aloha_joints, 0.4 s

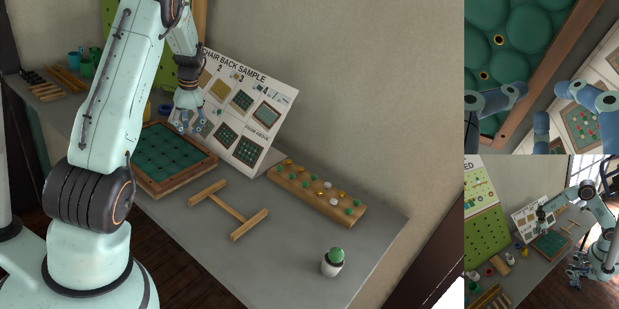R joints -19 24 98 -7 48 35, 463 154 71, 1 -2 -100, 98 -21 1, 32, tips 0 -24 147, 21 12 147, -21 12 147. Torso joints 155. Base. Camera -320 -393 678, 73 35 -59, 50 -86 12
[-0.325, 0.414, 1.713, -0.116, 0.830, 0.611, 0.23, 0.000, -0.024, 0.147, 0.021, 0.012, 0.147, -0.021, 0.012, 0.147, 0.155, 0.000, 0.000, 0.000]

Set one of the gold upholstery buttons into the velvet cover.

[-0.265, 0.294, 1.751, -0.079, 0.893, 0.395, 0.19, 0.000, -0.023, 0.147, 0.019, 0.011, 0.146, -0.019, 0.011, 0.146, 0.155, 0.000, 0.000, 0.000]
